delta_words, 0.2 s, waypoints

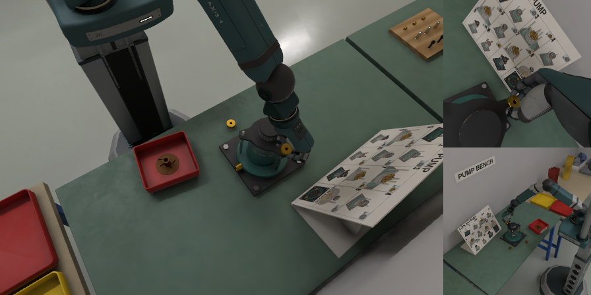R 171 663 332, -16 98 12, 78 20 -59, 23, tips 15 29 124, 24 66 125, 6 66 125. Base. Camera 837, 0 89 45, 100 0 0

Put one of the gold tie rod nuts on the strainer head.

R left 2 down 2 away 2 tipnear 6 tipright 7 close 15t501514496i499493499m500493498 B500500500
